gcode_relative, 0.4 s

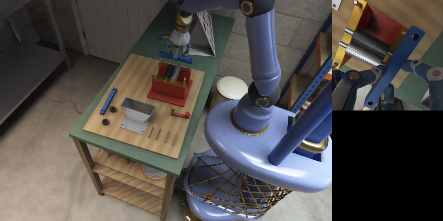R 453 -171 193, 7 -1 -100, 7 -100 1, 33, tips 0 -10 147, 26 18 147, -26 18 147. Base. Camera 217 706 938, 17 -59 -79, -93 -35 6

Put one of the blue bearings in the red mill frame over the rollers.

G91 G1 X-0.6 Y-0.3 Z-9.4 A0.0 B0.0 C0.0 S18.1
